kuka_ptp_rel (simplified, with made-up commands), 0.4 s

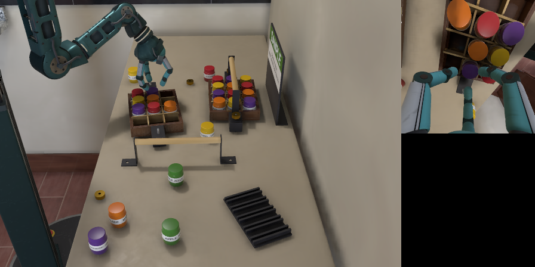R joints -20 -7 118 -30 -83 -134, 377 50 928, 1 -1 -100, -87 49 -1, 46, tips 0 -32 152, 27 16 152, -26 15 152. Torso joints 807. Base. Camera -4 -1166 1632, 34 74 -59, 91 -42 -1

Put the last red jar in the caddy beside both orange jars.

PTP_REL {A1 2.63, A2 11.43, A3 -11.10, A4 6.04, A5 4.48, A6 -9.92}
GRIP(65.8)
SET_thumb({thumb_x 0.0, thumb_y -2.4, thumb_z 0.1})
SET_index({index_x 2.6, index_y 1.4, index_z -0.2})
SET_middle({middle_x -3.0, middle_y 0.3, middle_z 0.8})
